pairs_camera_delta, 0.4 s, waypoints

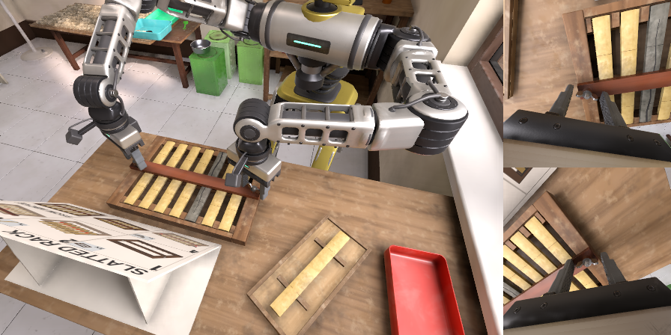R -312 -22 667, 2 63 77, -77 -49 41, 50. L 6 49 602, 2 63 78, -77 -49 41, 50. Base. Camera 553, -2 -63 -77

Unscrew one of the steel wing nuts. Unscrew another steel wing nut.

R: position x=+0 y=+0 z=+0 grip=-16 | L: position x=+0 y=+0 z=+0 grip=-16
